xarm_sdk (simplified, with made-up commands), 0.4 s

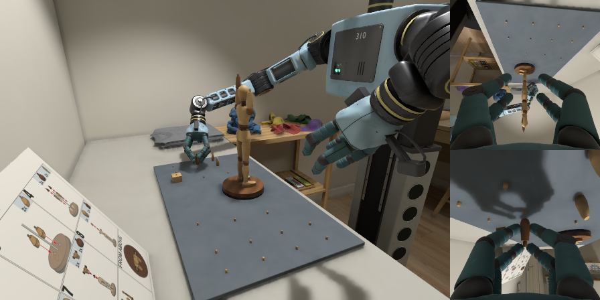R 579 -150 842, 13 68 -72, -98 19 0, 11, tips 18 -13 131, 19 14 131, -19 10 130, -19 -10 130. L 382 320 1005, 17 -65 -74, 97 24 0, 41, tips 18 28 131, 19 -29 131, -19 -28 131, -19 28 131. Base. Camera 634 685 1165, -18 -93 -34, -98 19 -2
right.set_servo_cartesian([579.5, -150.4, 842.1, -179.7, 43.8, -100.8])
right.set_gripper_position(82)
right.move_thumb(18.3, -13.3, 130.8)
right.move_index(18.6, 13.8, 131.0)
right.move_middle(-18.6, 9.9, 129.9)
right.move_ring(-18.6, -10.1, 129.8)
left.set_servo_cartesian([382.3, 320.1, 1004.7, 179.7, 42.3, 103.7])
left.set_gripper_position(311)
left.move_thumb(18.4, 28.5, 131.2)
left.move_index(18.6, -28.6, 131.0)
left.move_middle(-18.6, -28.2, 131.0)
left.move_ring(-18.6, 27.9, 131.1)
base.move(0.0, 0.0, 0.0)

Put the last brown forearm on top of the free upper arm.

right.set_servo_cartesian([572.9, -138.7, 939.1, -179.8, 43.9, -100.8])
right.set_gripper_position(0)
right.move_thumb(18.3, -10.2, 129.9)
right.move_index(18.6, 8.6, 129.7)
right.move_middle(-18.6, 9.6, 129.8)
right.move_ring(-18.6, -9.8, 129.7)
left.set_servo_cartesian([382.3, 320.2, 1004.7, 179.7, 42.3, 103.7])
left.set_gripper_position(308)
left.move_thumb(18.4, 29.3, 131.2)
left.move_index(18.6, -28.7, 131.0)
left.move_middle(-18.6, -27.7, 130.9)
left.move_ring(-18.6, 27.7, 130.8)
base.move(-0.1, 0.0, 0.0)
